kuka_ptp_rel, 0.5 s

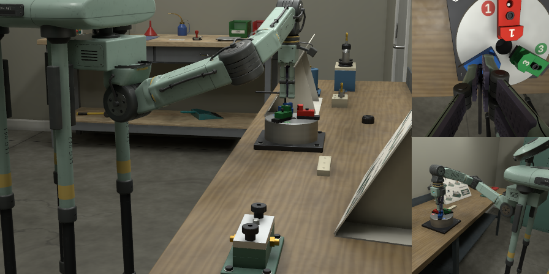R joints 4 108 -71 93 110 -107 -97, 570 350 149, 0 0 -100, 21 -98 0, 4. Torso joints 618. Base. Camera 1251 -1548 492, -44 87 -23, 89 45 -1

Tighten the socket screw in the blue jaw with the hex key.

PTP_REL {A1 -0.63, A2 -1.41, A3 0.07, A4 0.66, A5 -1.19, A6 -0.20, A7 -37.62}
GRIP(0.0)
SET_torso({t1 0.8})
